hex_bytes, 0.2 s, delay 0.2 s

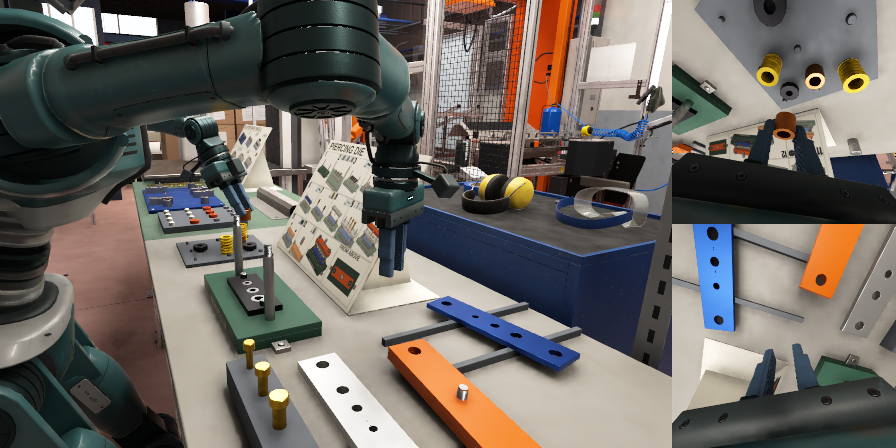R 87 225 614, 0 100 0, -56 0 -83, 24. L -213 228 992, 47 87 -14, 29 0 96, 27. Base. Camera 337, 0 25 97, 100 -1 0

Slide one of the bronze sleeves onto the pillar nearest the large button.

800800800800800800C8C5FE6D287988F80D903DFD800800800
